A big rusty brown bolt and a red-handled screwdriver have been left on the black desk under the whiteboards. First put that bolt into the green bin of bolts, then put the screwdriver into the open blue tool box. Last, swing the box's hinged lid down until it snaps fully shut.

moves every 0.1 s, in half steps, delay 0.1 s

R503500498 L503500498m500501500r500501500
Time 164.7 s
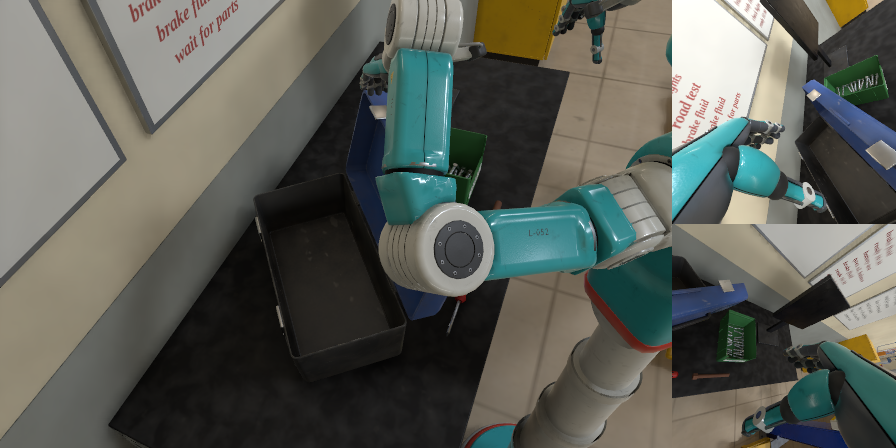C550 R571595399500600500465500594063t510492581i514569582m503570583r492570580l481569568e624575403 L510597377500600500535500406063t510508581i514431582m503430583r492430580l481431568e516593318

L503508500504500499500
L498520504512502496500t500499500i500501500r500501500l500501500
L494538512523504494500t500493502i500504501m500502500r500501500l500501501
L491552518530506494500t500498501i500502501m500501500r500501500
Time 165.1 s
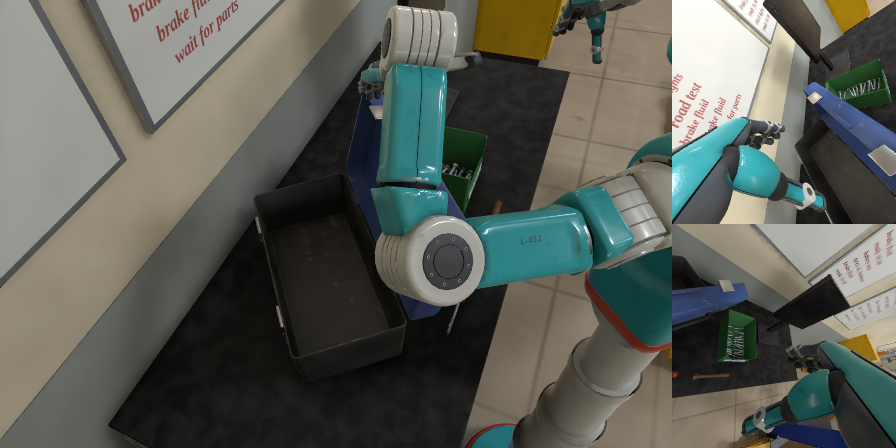C550 R571595399500600500465500594063t510492581i514569582m503570583r492570580l481569568e624575403 L509600378502600506534505406063t510507581i514432582m503431583r492431580l482432568e514598319

L489560530533506492500t500494501i500503501m500501500r500502500l500501501
L489562540534506489500t500501500i500501500m500501500r500501500l501500500
L490560556531506488500t500495501i500503501m500502500r500503500l500503501
R508498497 L493554573525504490500t501476501i500512502m500508501r500505500l500504502
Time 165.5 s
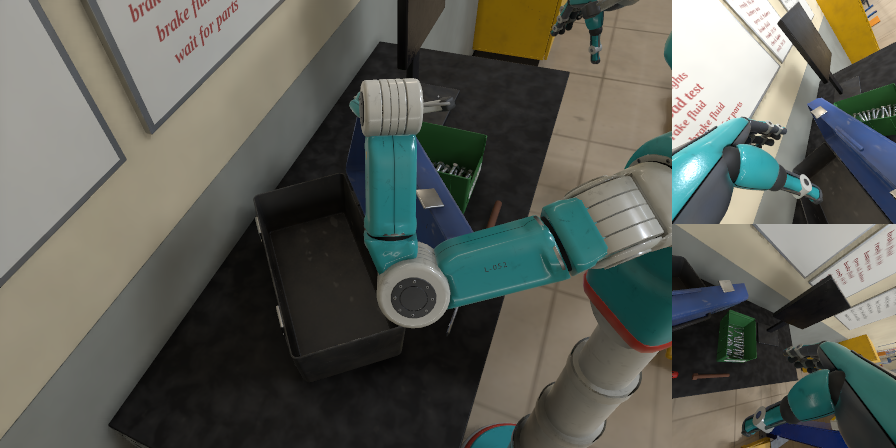C550 R570595399500600500465500594063t510492581i514569582m503570583r492570580l481569568e624575403 L506613387510595530531525408059t510503583i514435583m503433583r492433580l482433568e513625329

L500540588511502492500t500499499i500503499m500505500l500502501
L510520598498500494500t500504498i500500499m500504500r500504500l500503501
L516506603486496498500t500510498i500496498m500502499r500503500l500502501e493468588
L524498605478492500500t500501500i500499500m500502500r500504500l500504502
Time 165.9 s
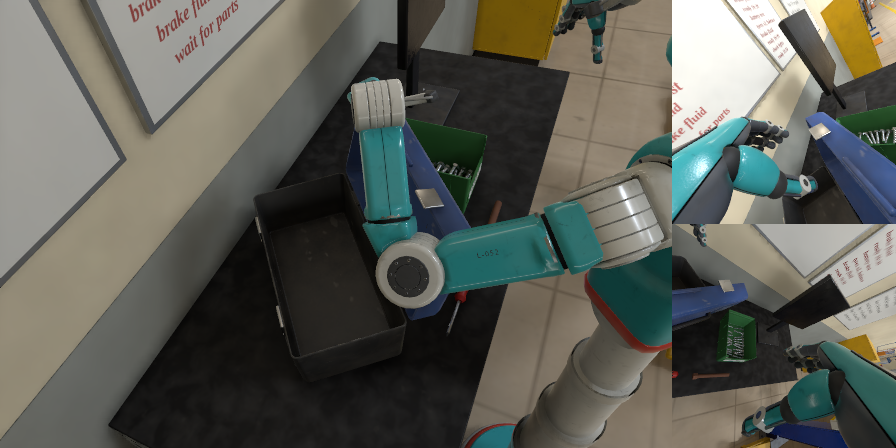C550 R571595399500600500465500594063t510492581i514569582m503570583r492570580l481569568e624575403 L506620407516593534532528409049t510498583i514439583m503439583r492438580l482437570e514630337

L541496601473488504500t501481499i500510500m500506499
L554502594469484507500t500496500i500504500m500503500r500503500l500503501
L566512584471480511500m500503500r500503500l500503501
L572522572474478511500t499505499i500500499m500502500r500503500l500503500
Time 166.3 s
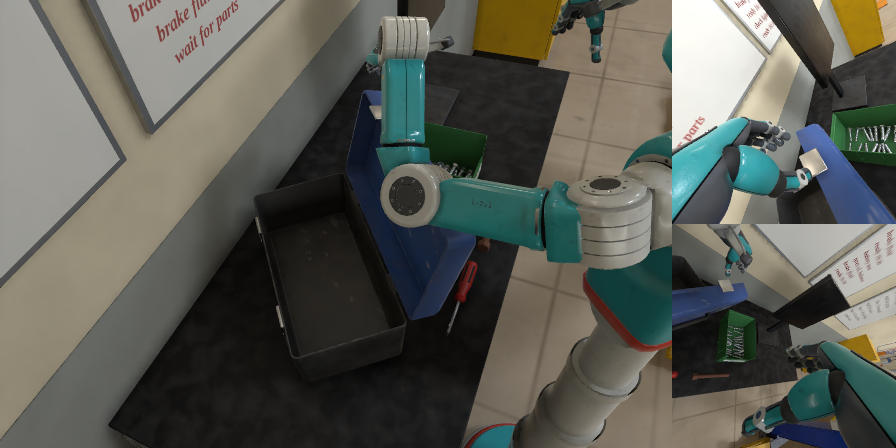C550 R570595400500600500465500594063t510492581i514569582m503570583r492570580l481569568e624575403 L515622428511598515540510409036t510490583i514444583m503443582r492442580l482441572e518623361

L576536559476476512500t500503499m500501500r500501500l500501500
L579550550479474512500t500501500i500501500
L579562540482472513500
L578570528486472512500
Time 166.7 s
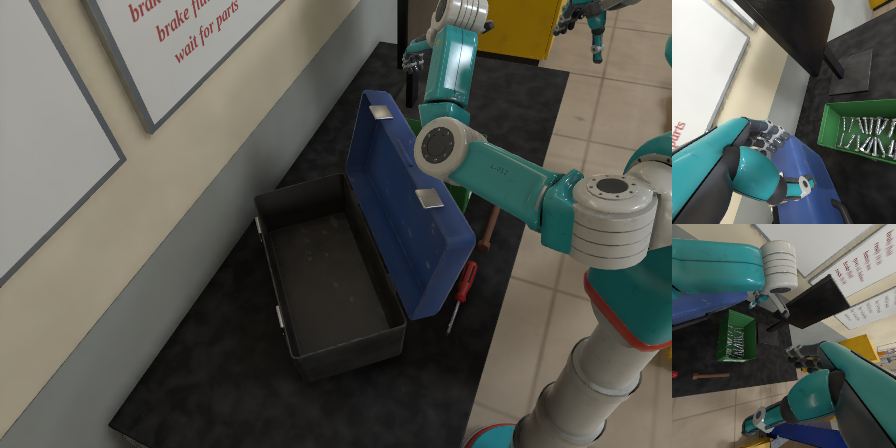C550 R571595399500600500465500594063t510492581i514569582m503570583r492570580l481569568e624575402 L531631441501600499556499417040t510494582i514444583m503444582r492444580l482442572e530620377

L576576515490474510500
L572580501493474507500
L566584490496474505500
L561586482498474504500
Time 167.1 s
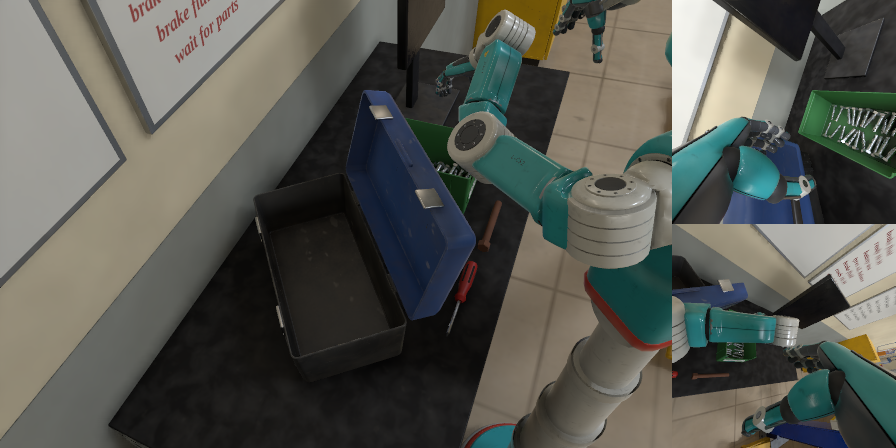C550 R571595400500600500465500594063t510492581i514569582m503570583r492570580l481569568e623575402 L546648444495599491571498430040t510494582i514444583m503444582r492443580l482442572e543625384

L554588472501476502500
L551588465503476500500
L546588458503478500500
L542588451504478499500
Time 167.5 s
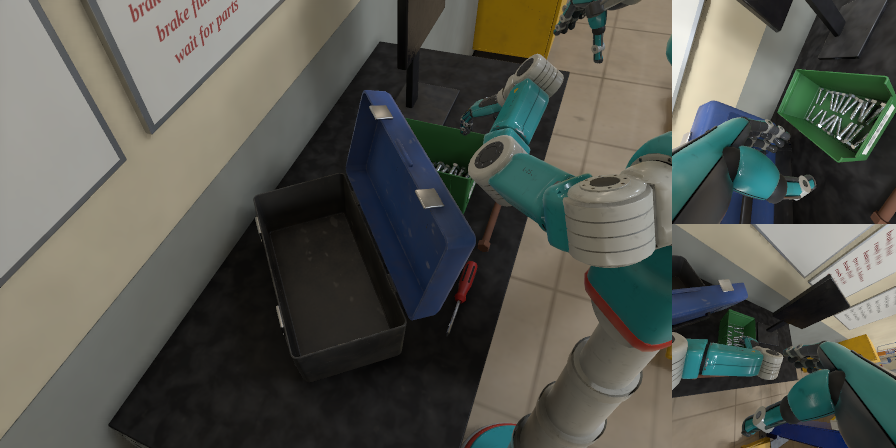C550 R571595399500600500465500594063t510492581i514569582m503570583r492570580l481569568e624575402 L557667438495599491583499444040t510494582i514444583m503444582r492443580l482442572e551636382

L536580450506480498500
L531568454505484497500e516530477
L524552464503488498500
L513534476502492499500
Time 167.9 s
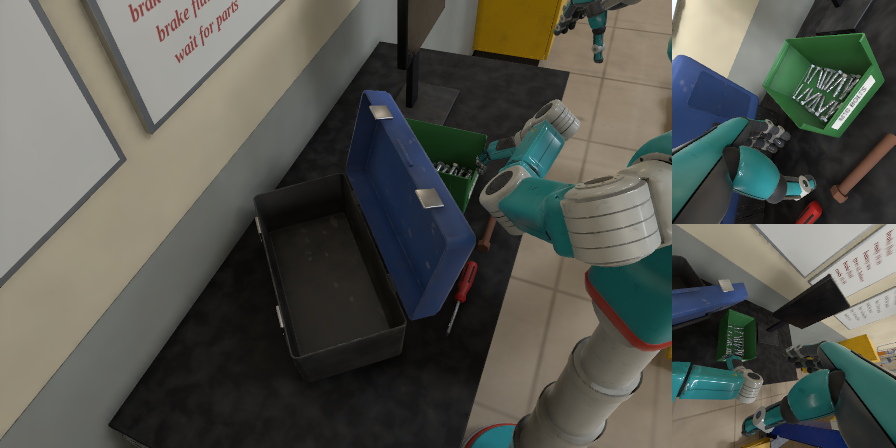C550 R571594399500600500465500594063t510492581i514569582m503570583r492570580l481569568e624575402 L565683429497600494590500456040t510494582i514444583m503444582r492443580l482442572e556646376

L507518485502496499500
hold
hold
hold
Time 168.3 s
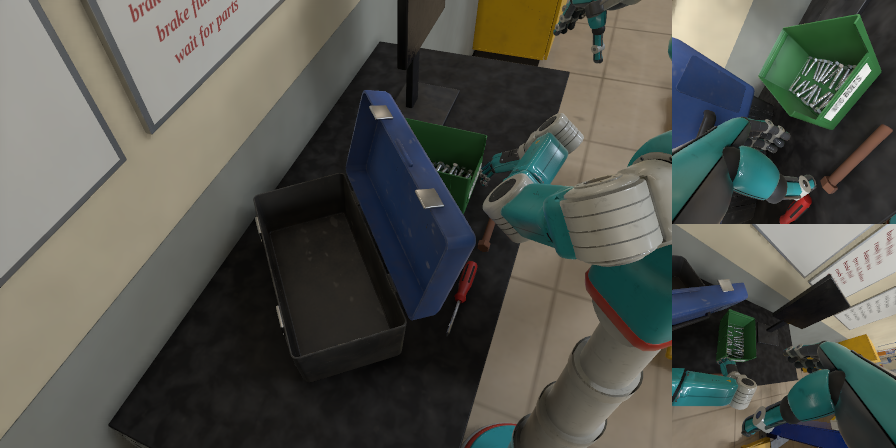C550 R571595400500600500465500594063t510492581i514569582m503570583r492570580l481569568e624575403 L566687427498600495591500458040t510494582i514444583m503444582r492443580l482442572e557648374

hold
hold
L501496494
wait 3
R502504496e500508503 L500502497e507506500
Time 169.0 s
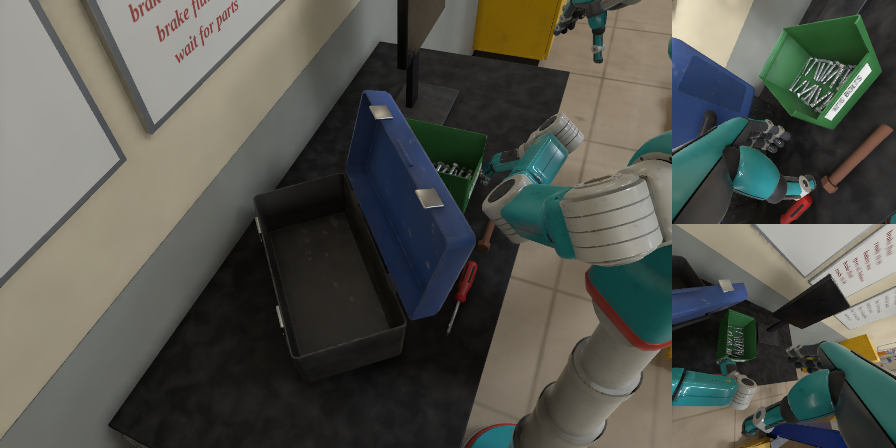C550 R571595399500600500465500594063t510492581i514569582m503570583r492570580l481569568e624575403 L566687427498600495591500458040t510494582i514444583m503444582r492443580l482442572e557648374

R502516496e500522503 L502514496e515526497
R500532497e498538504 L502530496e520544493
R500544497e499548506 L500544497e521552492
R502550496e500550507 L500552497e523552494
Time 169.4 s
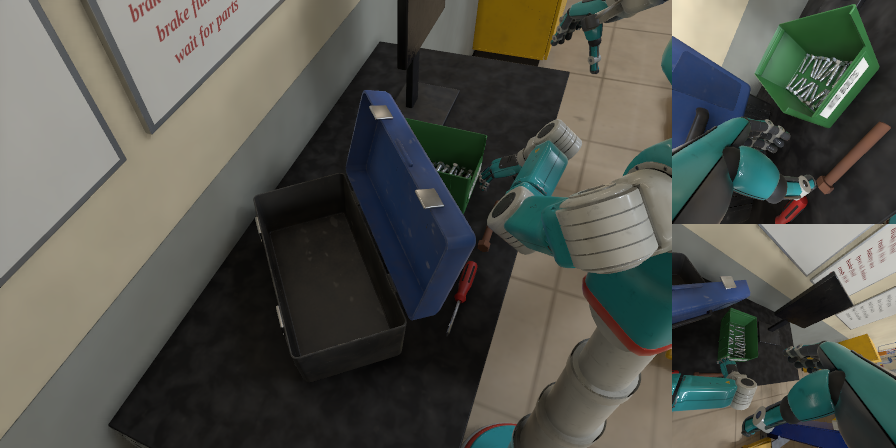C550 R571600399500600500465500594063t510492581i514569582m503570583r492570580l481569568e623579403 L566692427498600495591500458040t510494582i514444583m503444582r492443580l482442572e559653373

R502548496e499548506 L500548497e518550495
R500544497e499548506 L499544496e517548496
R500540497e500544503 L499538496e513544498
R500538497e500542503 L502536496e512542499
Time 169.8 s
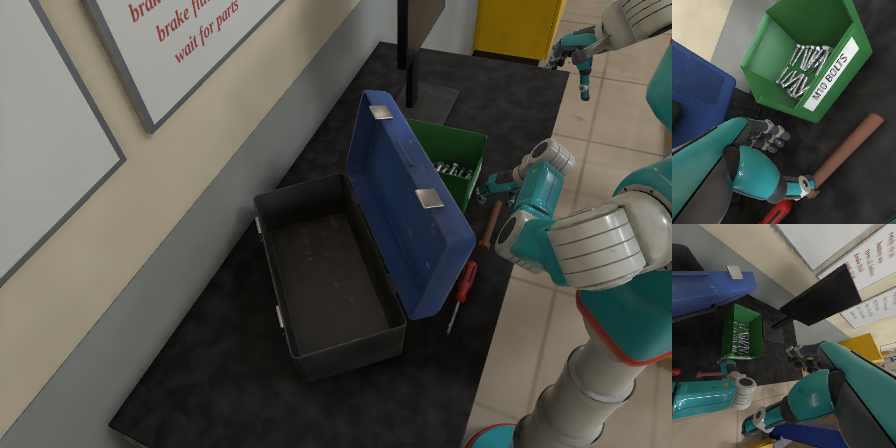C550 R571610400500600500465500594063t510492581i514569582m503570583r492570580l481569568e623589404 L566702427498600495591500458040t510494582i514444583m503444582r492443580l482442572e563665371

R500538497e500544503 L500536497e514542500
R502536496e500544503 L500536497e518544497
R502526496e499538498 L500526497e519542499
R500512497
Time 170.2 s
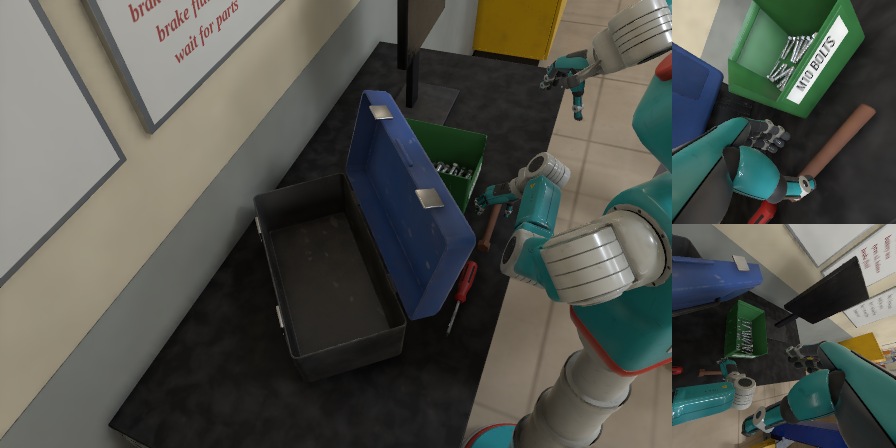C550 R571618399500600500465500594063t510492581i514569582m503570583r492570580l481569568e623598404 L566710427498600495591500458040t510494582i514444583m503444582r492443580l482442572e566675370

Le510506500
hold
hold
hold
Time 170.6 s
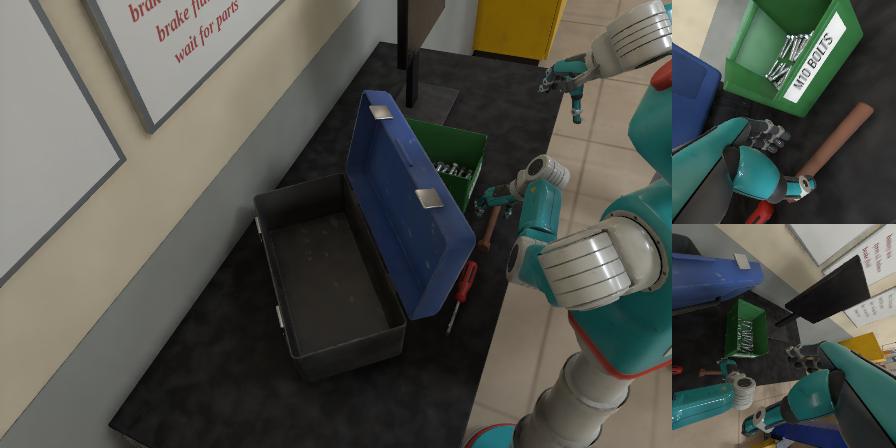C550 R571619399500600500465500594063t510492581i514569582m503570583r492570580l481569568e623600403 L566711427498600495591500458040t510494582i514444583m503444582r492443580l482442572e568678369

L499514496
L498528494e488498504
L499540491
L498546490t500496500i500504500m500504500r500504500l500504500e489496505
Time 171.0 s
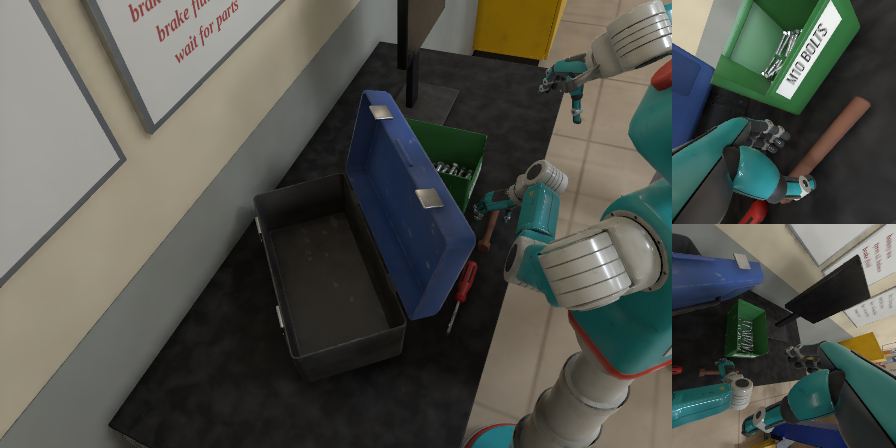C550 R571619400500600500465500594063t510492581i514569582m503570583r492570580l481569568e623600404 L566715426498600495591500458040t510494582i514444583m503444582r492443580l482442572e567678369

L499540491t500491499m500502500
L497526495t500497500m500503500
R502500496 Lt501489498i500507499m500504499l500501500
L500502497t500502500i500501500m500501500
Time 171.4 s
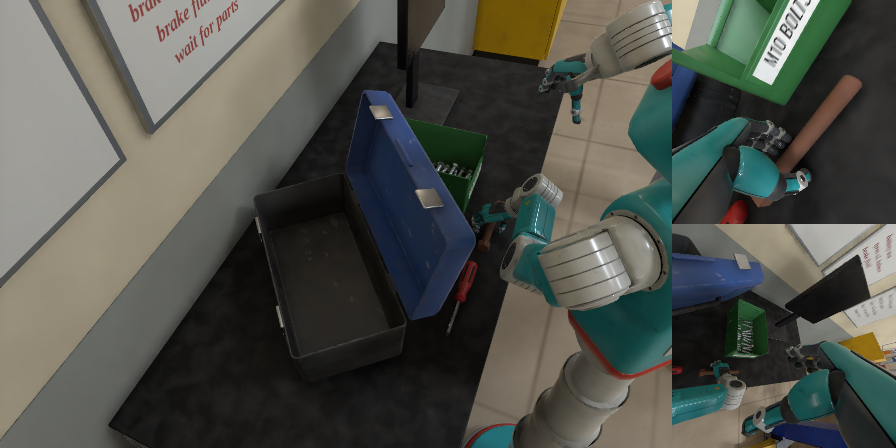C550 R571619400500600500465500594063t510492581i514569582m503570583r492570580l481569568e623600404 L565723426498600495591500458031t510489582i514448583m503447582r492447580l482446572e566678369

Li500499500
Lt499498501i500504501m500510501r500512500l500512500
Lt500490500i500510500
Lt500494500i500506500m500505500r500506500l501506500
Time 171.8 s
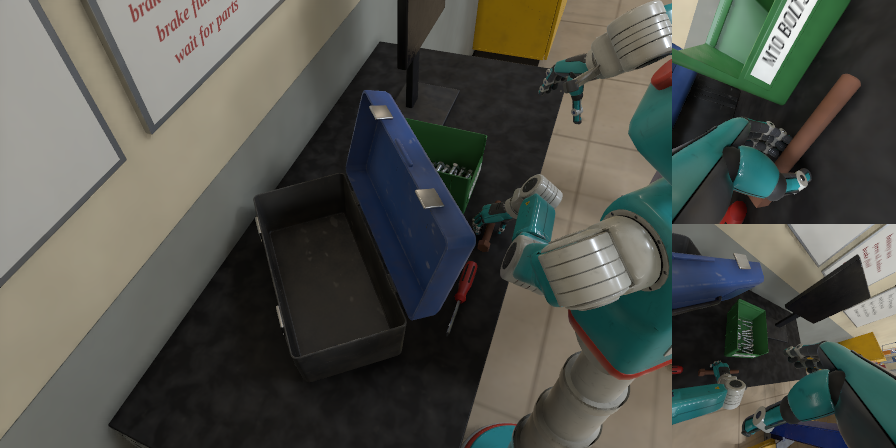C550 R571619399500600500465500594063t510492581i514569582m503570583r492570580l481569568e623600404 L565723426498600495591500458025t510487582i514451583m503453583r492453581l481452572e566678369

Lt501487497i500508498m500502499r500504500l501503500
Lt502477490i499513495m500505497
Lt505468481i499519492m500510496r500505500l500505500
Lt505469480i499520491r501508497
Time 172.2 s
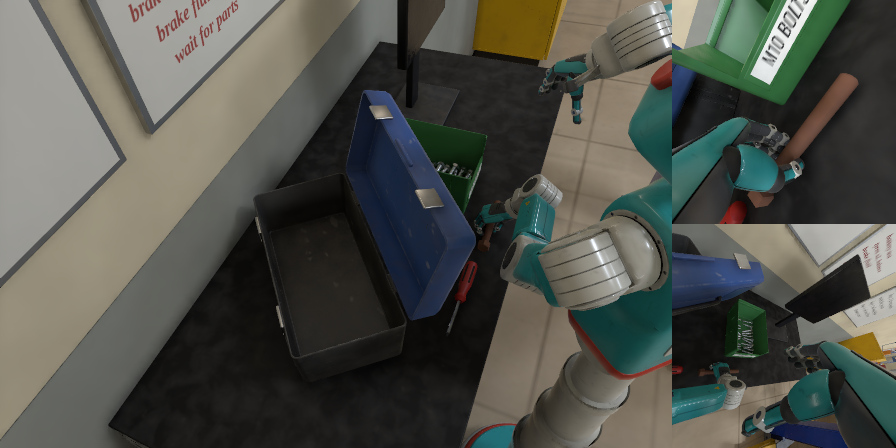C550 R571619399500600500465500594063t510492581i514569582m503570583r492570580l481569568e623600404 L565723426498600495591500458009t510477581i513458582m503458582r492458581l482458572e566678369

Lt504474483i500520490m500509497l500504499
L499490496t503482487i499516492r500505498l500503499e490496507
L499480496i499517491m500503499r500501500
L500468497t504481486m501503499e484496509
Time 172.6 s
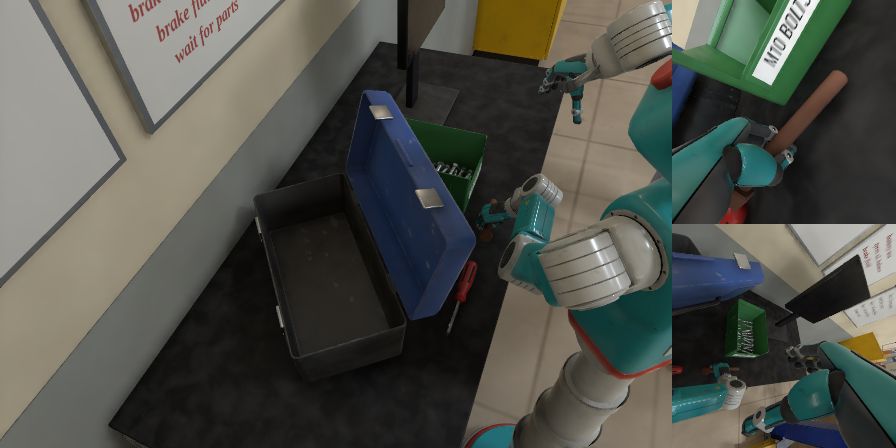C550 R571619399500600500465500594063t510492581i514569582m503570583r492570580l481569568e623600404 L565722425498600495591500458000t511465577i513462581m502467579r492466578l482462572e565678369

L500456497i500519491m501503499r500501500
L500456497t504481485e482490513
L502468496m500503499
L500482497i499520490l500501500
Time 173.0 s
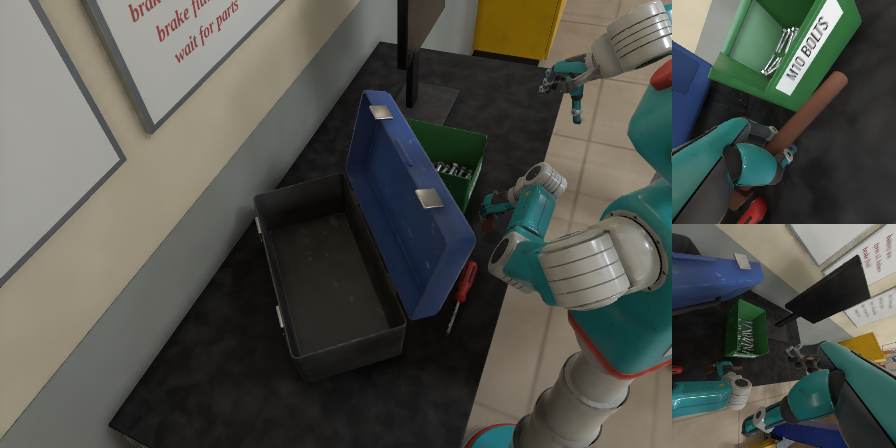C550 R571619399500600500465500594063t510492581i514569582m503570583r492570580l481569568e623600404 L565714426498600495591500458000t511464577i513462582m503467579r492466578l482462572e562677370

L500490497t504480485r500501500
Lt504480484m500503498
hold
Lr500501500
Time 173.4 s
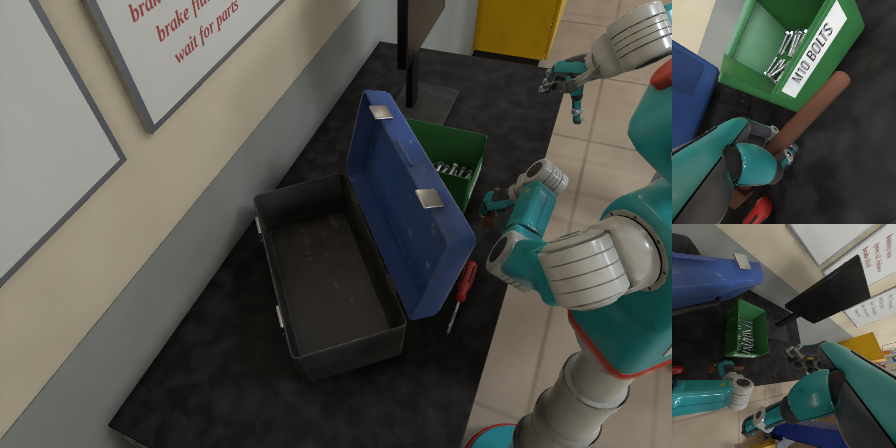C550 R571619399500600500465500594063t510492581i514569582m503570583r492570580l481569568e623600404 L566712426498600495591500458000t511464577i514462582m503469579r492467578l482462572e561677370

Lm500502499
L500496497
L503484500r500501500e490488514
L506472508501504502500
L515466529503514500500t505479483e492468535
L525464551502526499500r500501500e499454547
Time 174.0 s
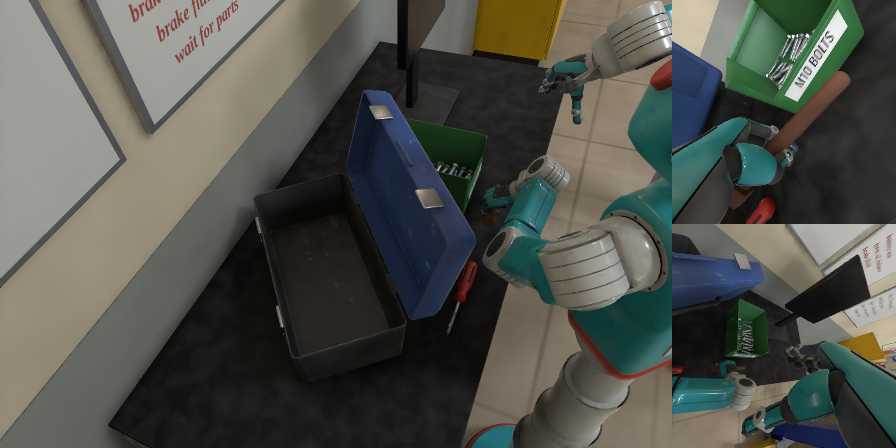C550 R571619399500600500465500594063t510492581i514569582m503570583r492570580l481569568e623600404 L566710427498600495590500457000t511464577i515462582m503470578r492469578l482462572e560675372

L525460561502532499500e504444551
L518454561502534499500e504442544
L497440556503534500500r500501500e487438538
L478428549503536500500e470434533
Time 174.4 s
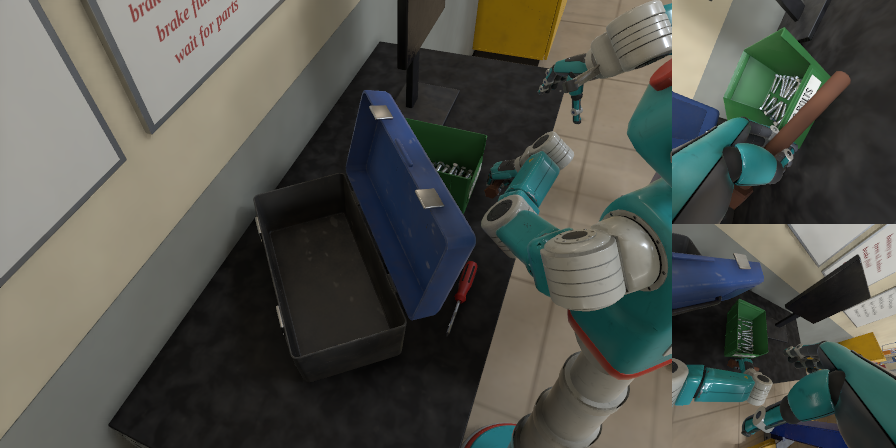C550 R571619400500600500465500594063t510492581i514569582m503570583r492570580l481569568e623600403 L571702439497600497579500439000t512464577i515462582m503470578r492469578l482462572e560665381

L453430545502536499500e458434524
L434438541500534497500r500502500l501502500
L427454539499534498500
L428470536498534501500
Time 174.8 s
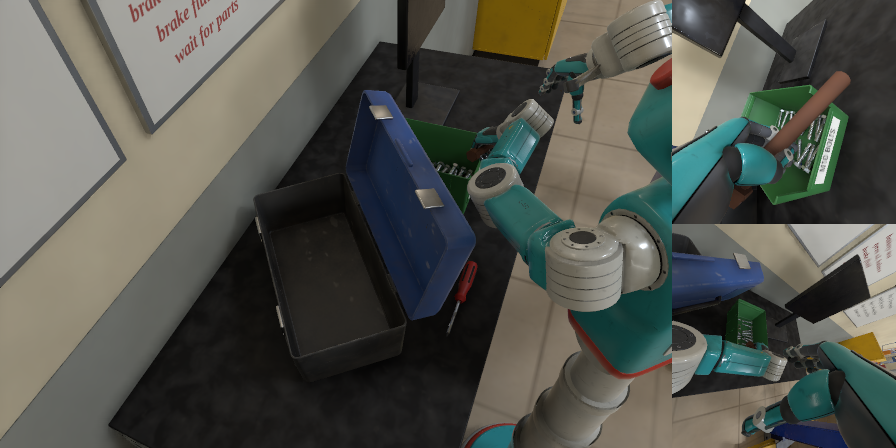C550 R571619400500600500465500594063t510492581i514569582m503570583r492570580l481569568e623600404 L562688450497600498560500420000t512464577i515462582m503470578r492470579l482463572e552652386

L432486528501534504500i498521489r501500500
L440496520503530505500t504479482r500499500
L458500510503524505500r501500500
L475502503502516503500r500502499
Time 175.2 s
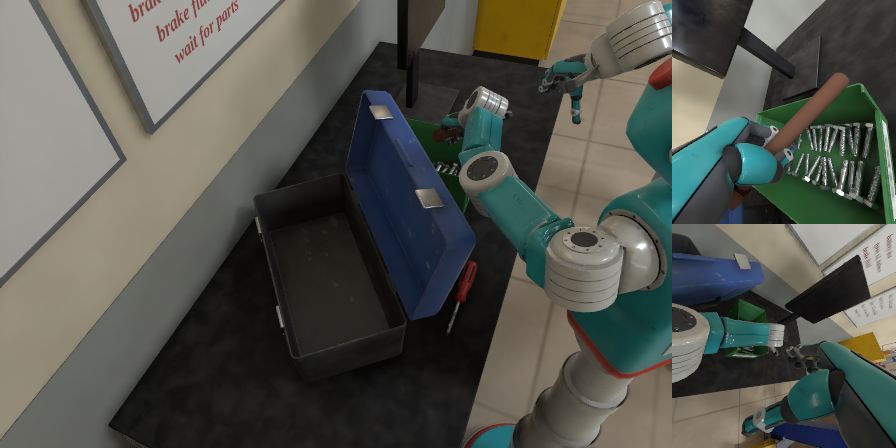C550 R571619400500600500465500594063t510492581i514569582m503570583r492570580l481569568e623600403 L547685458495600499539501408000t511464577i514462583m503470578r492470579l482464572e549647387

L489502495l500501500
L500498493501502502500
Lr500500501
Lt505479482r500499501l500501500
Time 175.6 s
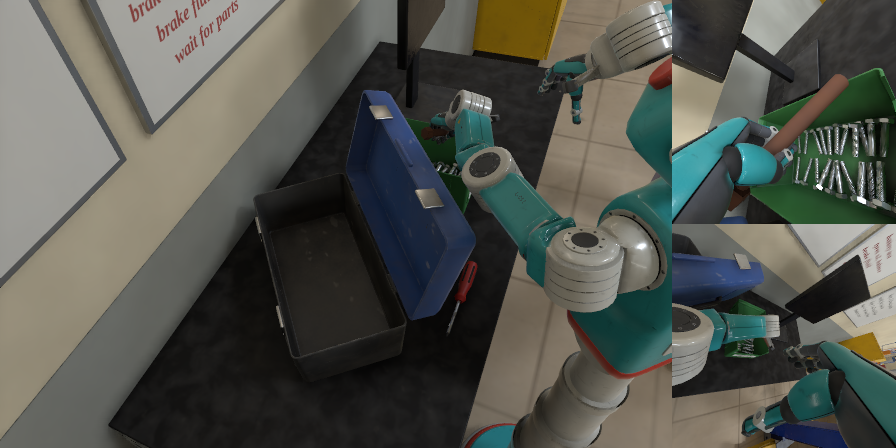C550 R571619399500600500465500594063t510492581i514569582m503570583r492570580l481569568e623600403 L543686460494600500532502405000t511464577i514462583m503470578r492472578l482464572e551646388

Lr500498501
hold
R502502496 L503500491r500500499l501502499
R502514496e500520503 L503512491r500502499e504518502
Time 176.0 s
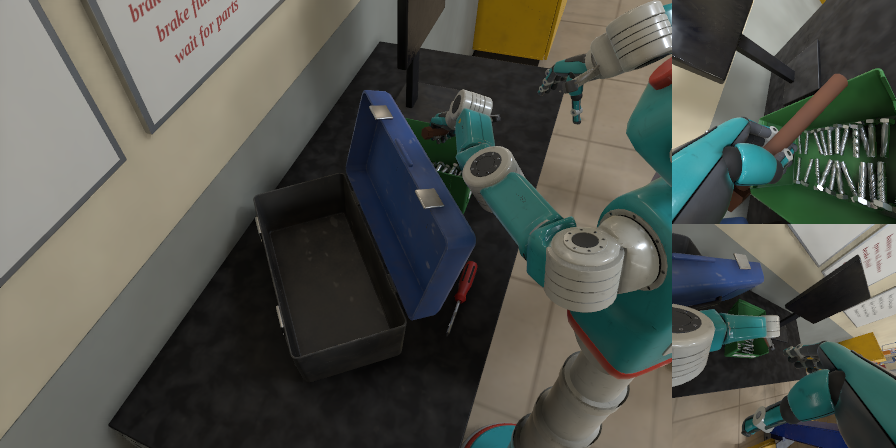C550 R571619399500600500465500594063t510492581i514569582m503570583r492570580l481569568e623600403 L543686460493600500532502405000t511464577i514462583m503470578r492470579l481464572e551646388

R502530499e498538504 L503528491e503540500
R502544499e499550506 L501542492l499500500e507550503
R500554497e499552508 L501552492r500499500e511550502
R502552496e500550507 L503548491e509548503
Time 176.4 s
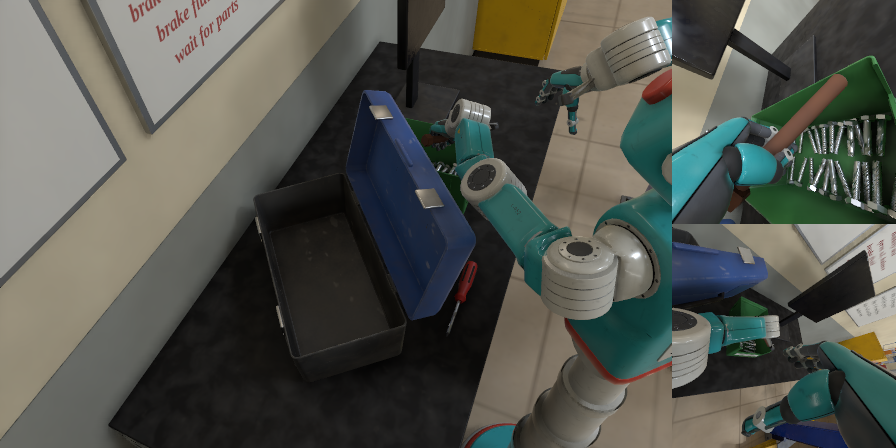C550 R571625400500600500465500594063t510492581i514569582m503570583r492570580l481569568e623606404 L543692460493600500532502405000t511464577i514462583m503470578r492472579l482465571e551653388

R503542498e499544506 L503540491l501500500e506544501
R502536496e500542503 L503532491r501502499e502540503
R502536496e500542503 L503532491e501540502
R502538496e501544504 L501536492r500501500e504542502
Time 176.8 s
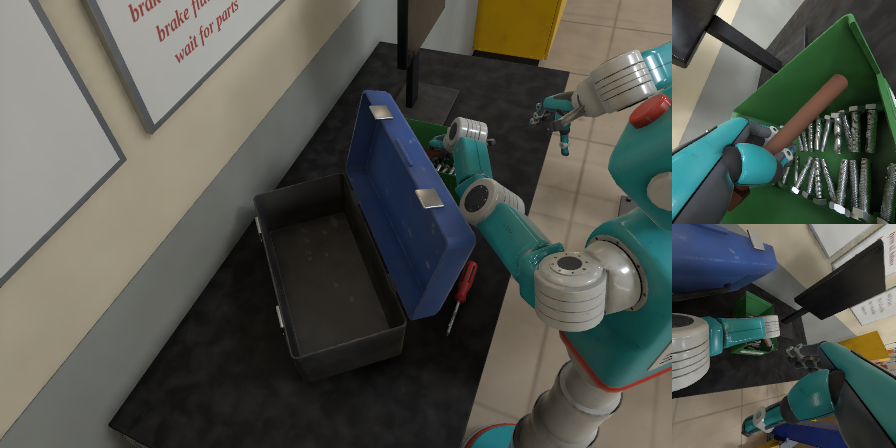C550 R571635400500600500465500594063t510492581i514569582m503570583r492570580l481569568e622615405 L543702460493600500532502405000t511464577i514462583m503470578r492471578l482464572e552664388

R502536496e500544503 L501532492e504544502
R502526496e499538498 L503522493e501542502
Lr500501500l499500500
hold
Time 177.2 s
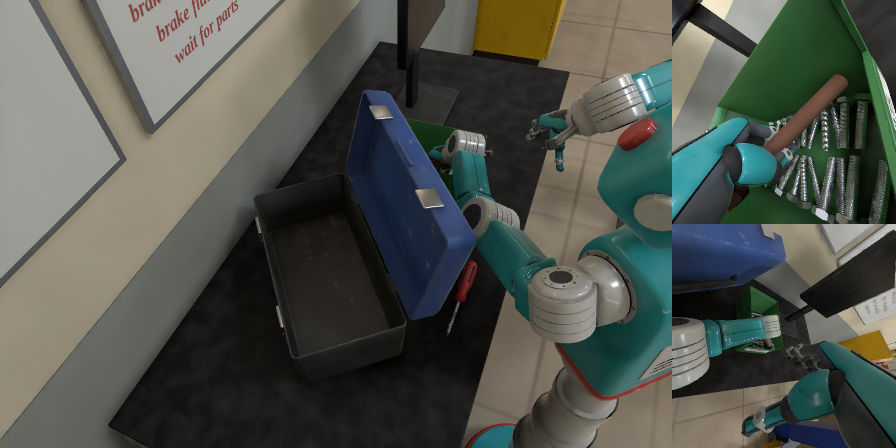C550 R571643399500600500465500594063t510492581i514569582m503570583r492570580l481569568e622623404 L543710460493600500532502405000t511464577i514462583m503470578r492472579l482464572e551674388

L503494491r500499500
L503498491m500501500l501501500
hold
Lt504484488i499515493r500501500
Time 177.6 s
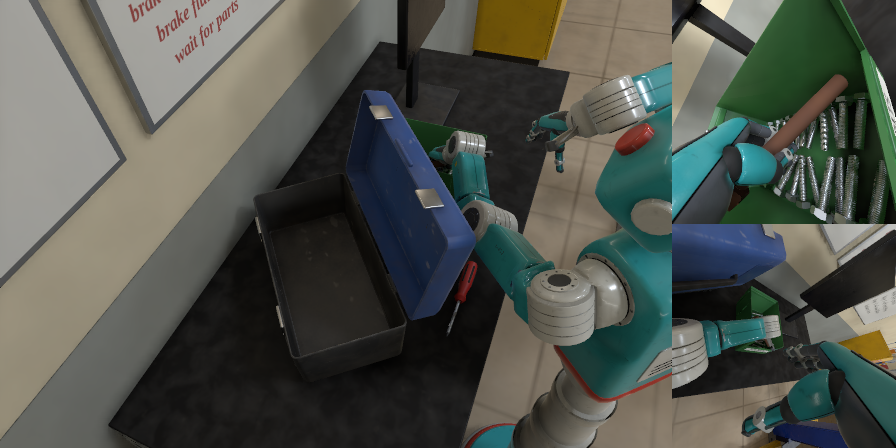C550 R571643399500600500465500594063t510492581i514569582m503570583r492570580l481569568e622624404 L543709459493600500532502405000t511464577i514462583m503470578r492471579l481464572e551675388

L503498493t501495497i500505499m500500499r500501500l499500500
Lt500501500i500499500m500498500r500499500l499498500
Lt500503500i500497500m500496500r500496500
Lt500506501i499495499m499493501r500492500l499495500
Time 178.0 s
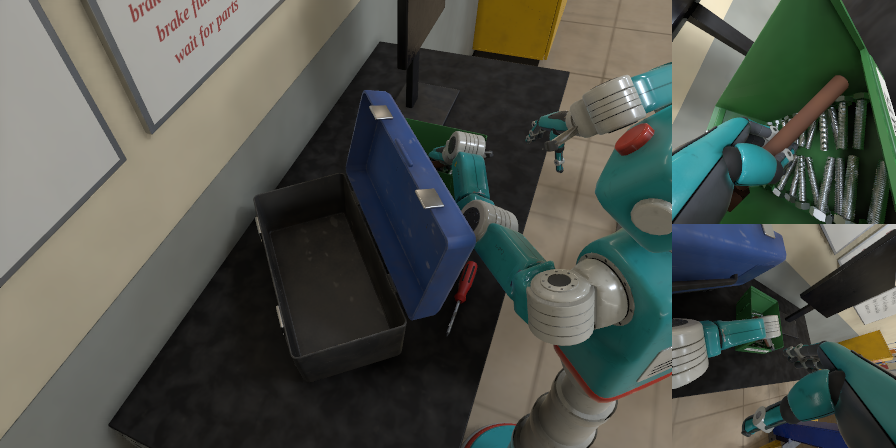C550 R571643399500600500465500594063t510492581i514569582m503570583r492570580l481569568e622624404 L543710460493600500532502405000t511465577i514460583m503470578r492471579l481464572e551675388

Lt499521504i500485499m499485503r499481502l500483500
Lt498526504i499484499m499486504r499480502
Lt499527501i500489499m499484503l502488500
Lt499513500i500499500m501489502r500492500l501495500
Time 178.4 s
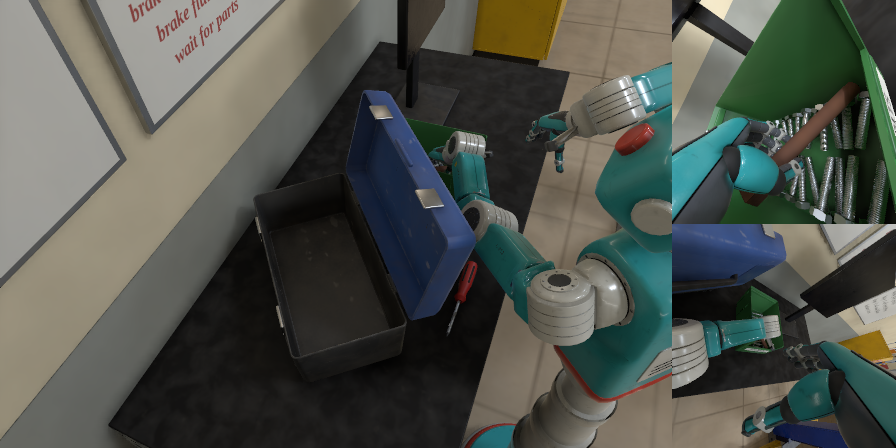C550 R571643399500600500465500594063t510492581i514569582m503570583r492570580l481569568e622624404 L543710460493600500532503405021t511483581i514447582m502457581r492455580l480450572e551675388

Lt500501500i500503501m501494501l501498500
Lt500495501
L501494492i500502500
L501490492
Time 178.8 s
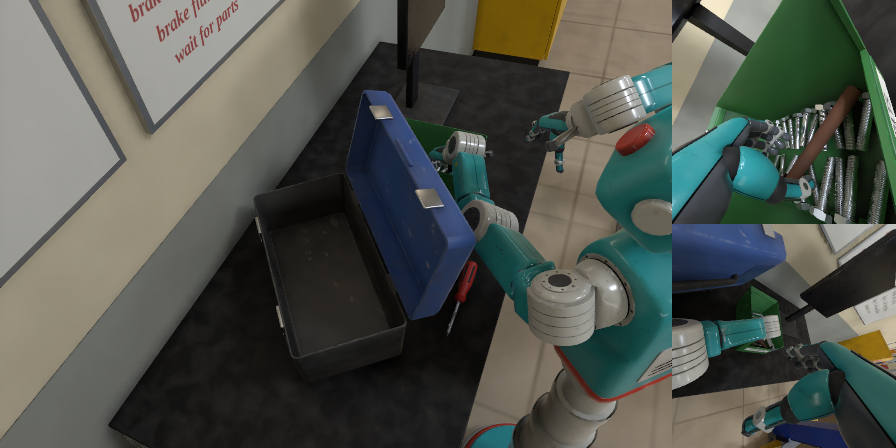C550 R571643399500600500465500594063t510492581i514569582m503570583r492570580l481569568e622624404 L543710460493600500532503405037t510493582i514446583m503447583r492447580l482445572e551675388

Lt500499500
hold
hold
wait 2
L503498491
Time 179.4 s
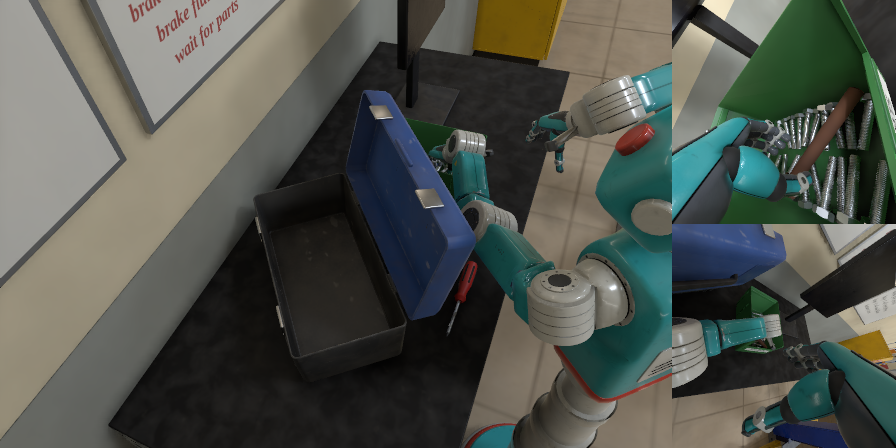C550 R571643399500600500465500594063t510492581i514569582m503570583r492570580l481569568e622624404 L543709459493600500532503405034t510491582i514447582m503447583r492447580l482445572e551675388

L505498489
hold
hold
hold
R503496498e501500504 L503494493e507490503
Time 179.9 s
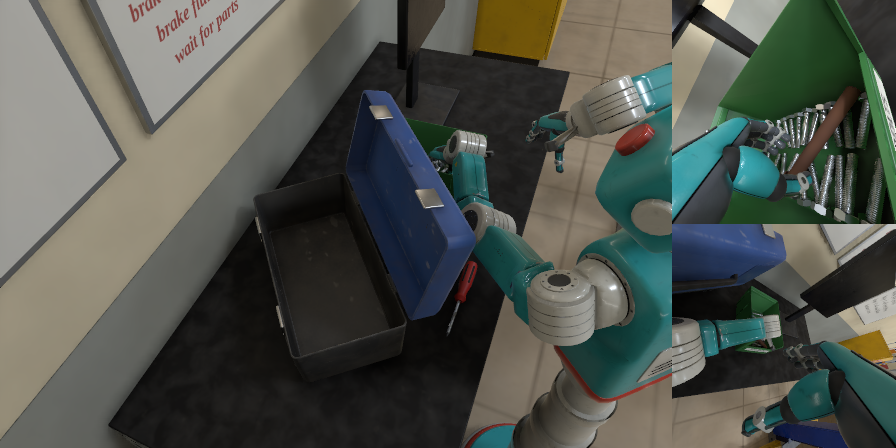C550 R571643399500600500465500594063t510492581i514569582m503570583r492570580l481569568e622624404 L543709459493600500532502405034t510491582i514447582m503447583r492447580l482445572e550676387

R503484498e500488503 L501482494e509480503
R502468496e501474502 L503468493e509466503
R502454496e500462500 L503454493e508456501
R502448496e500458497 L501446492e509450503
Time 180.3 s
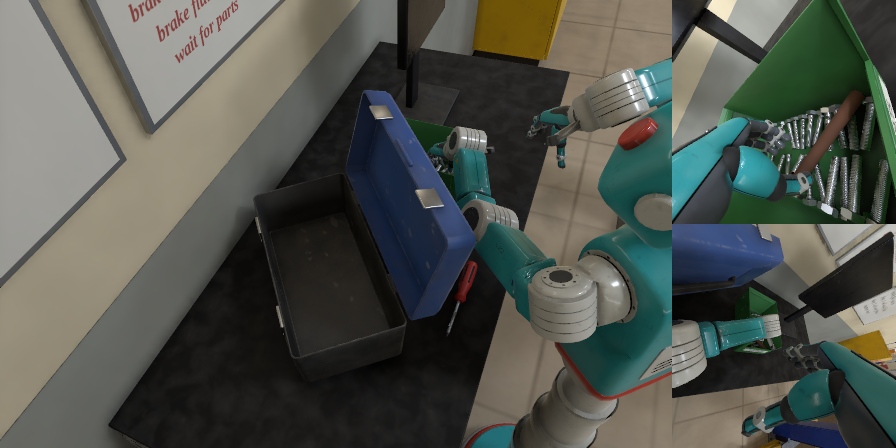C550 R571639399500600500465500594063t510492581i514569582m503570583r492570580l481569568e622621404 L543705459493600500532503405034t510491582i514447582m503447583r492447580l482445572e551673387

R500454497e500460500 L501452492e508450501
R500458497e501460502 L503456493e507450503
R502458499e501462502 L501456494e507450503
R503460498e501464502 L503458493e507452503
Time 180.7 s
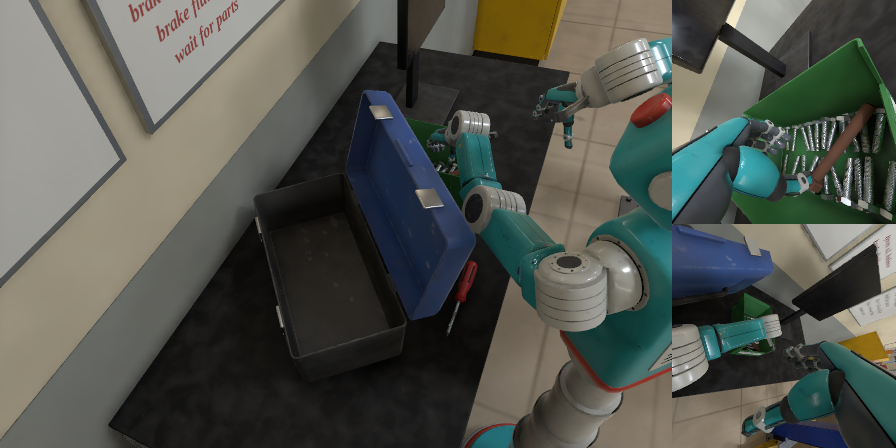C550 R571629399500600500465500594063t510492581i514569582m503570583r492570580l481569568e622611403 L543695459493600500532502405034t510491582i514447582m503447583r492447580l482445572e552663387

R502460496e501464502 L503460493e507452503
R500460497e500464503 L503462493e507452503
R500464497e501466504 L503464493e507452503
R503474498e502470506 L501474492e508456501
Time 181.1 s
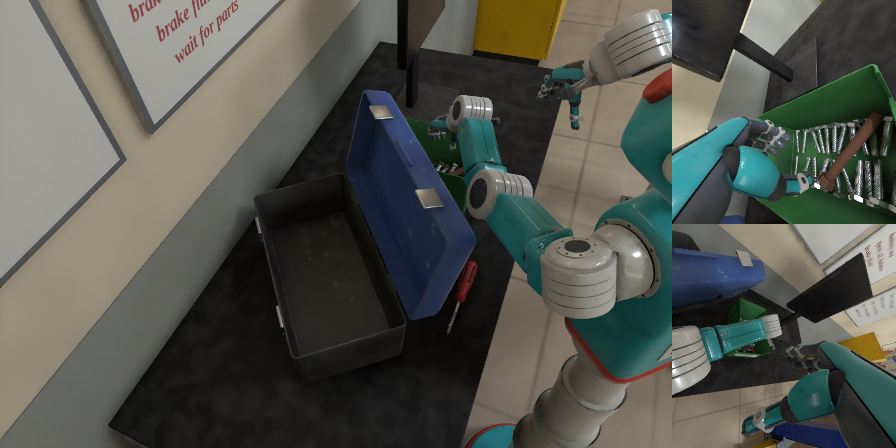C550 R571620399500600500465500594063t510492581i514569582m503570583r492570580l481569568e622603403 L543686459493600500532502405034t510491582i514447582m503447583r492447580l482445572e553654387

L501486492
hold
R500500497
hold
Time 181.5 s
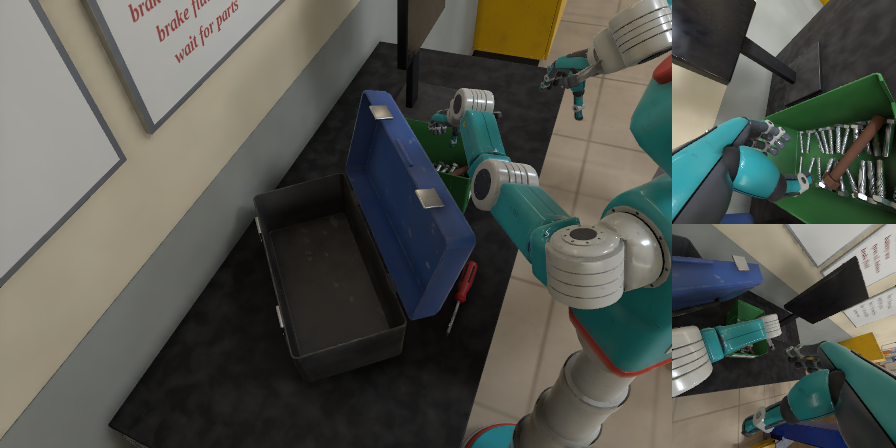C550 R571617399500600500465500594063t510492581i514569582m503570583r492570580l481569568e623598404 L543683459493600500532502405034t510491582i514447582m503447583r492447580l482445572e554650387

hold
L505496487506492501500
L510496479508484501500t500501500i500499500m500499500r500499500l500499500
L515498470512476504500e488544476
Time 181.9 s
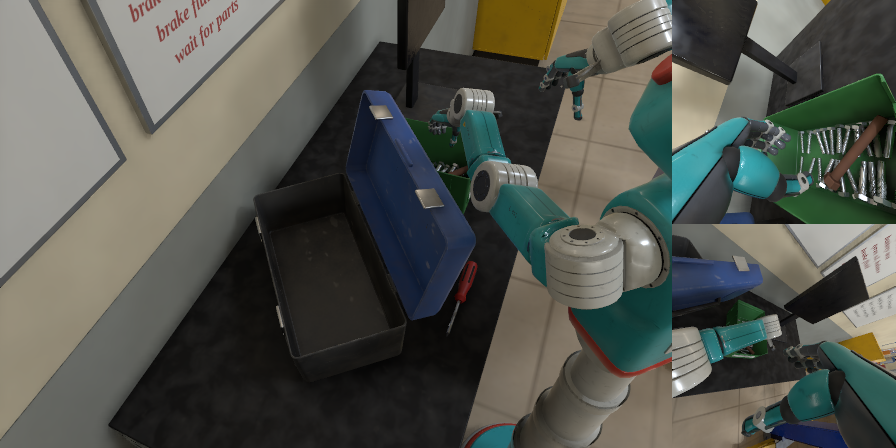C550 R571617399500600500465500594063t510492581i514569582m503570583r492570580l481569568e623598404 L544683459493600502535504406034t510491582i514447582m503447583r492447580l482445572e554651387

L520500462513472505500t500502500i500498500m500498500r500498500l500498500
L525502451516470506500t500502500m500498500
L526502443515468504500t500504500i500497500m500497500r500497500l500497500e500548468
L528504432514466502500t500503500
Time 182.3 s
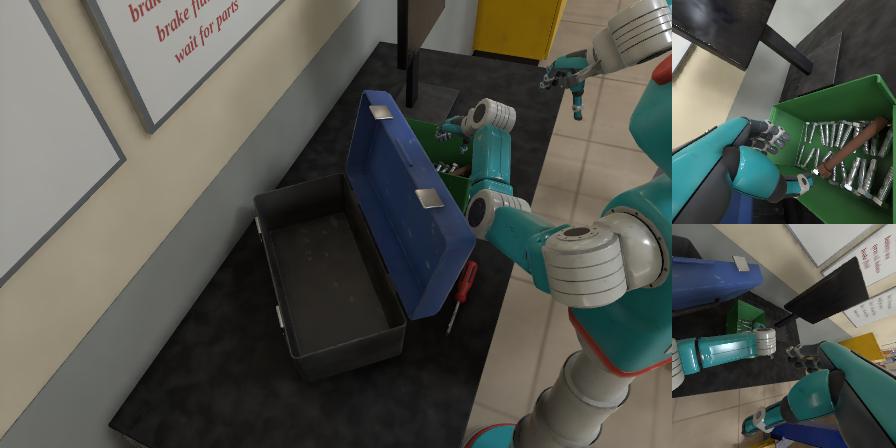C550 R571617399500600500465500594063t510492581i514569582m503570583r492570580l481569568e623598404 L547683452489599510552514416037t510493582i514446582m503445583r492445580l482443572e552663380

L530510421511466502500t500504500i500495500m500496500r500496500l500498500
L531518412510466500500t500503500l500498499
L528526407508466497500t500504500i500496500m500496500r500496500l500497499
L520538403505470494500
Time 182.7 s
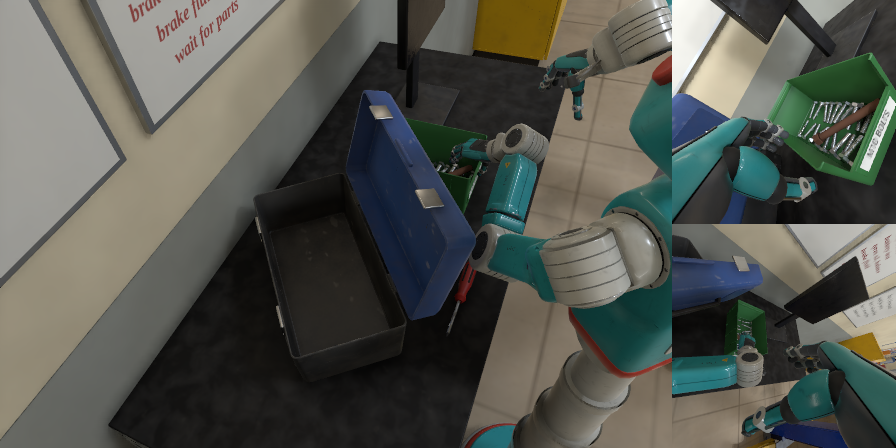C550 R571617399500600500465500594063t510492581i514569582m503570583r492570580l481569568e622599404 L553686436484598516571522433045t510497582i514441583m503441583r492441580l482440572e554674370

L511550404501474492500
L501554407498478490500e496532427
L490556409495482489500
L480552412490484490500
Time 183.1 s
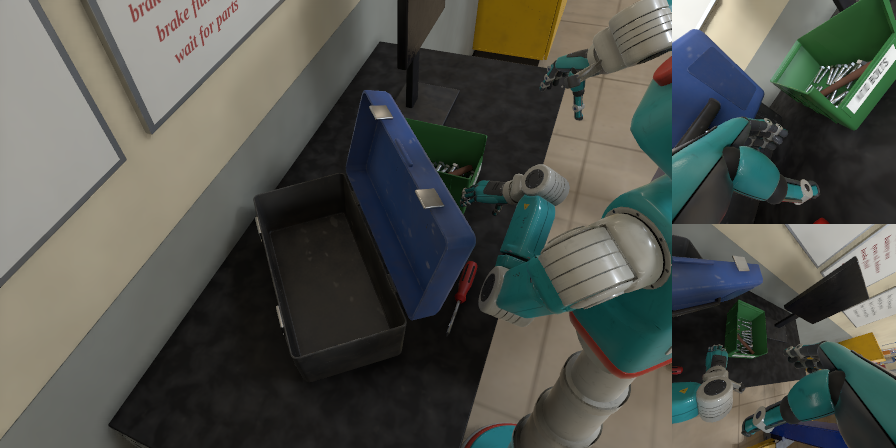C550 R571617399500600500465500594063t510492581i514569582m503570583r492570580l481569568e622599404 L556695416487598515584519449050t510499582i514439583m503439583r491439580l482438571e555683355

L471546413488488489500
L468538422487490492500
L471532437488492494500
L481528459492496496500
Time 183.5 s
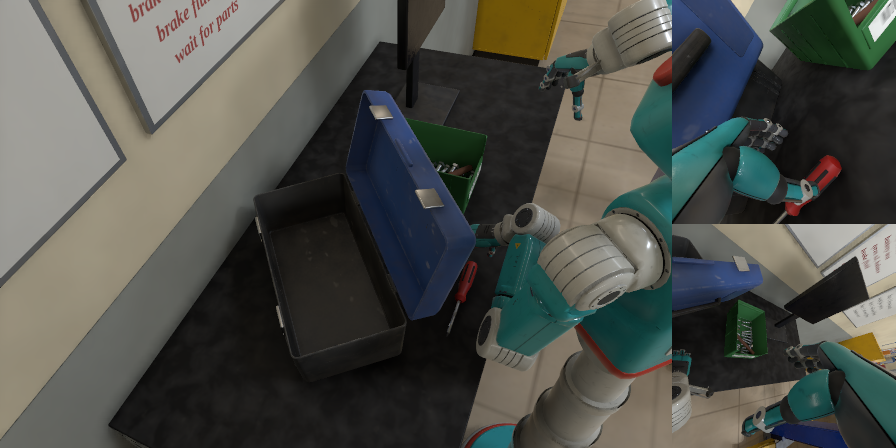C550 R571617399500600500465500594063t510492581i514569582m503570583r492570580l481569568e622599404 L550706398494600507590509457050t510499582i514439583m503439583r491439580l482438571e551686338

L492522479496498498500
L499512491
hold
hold
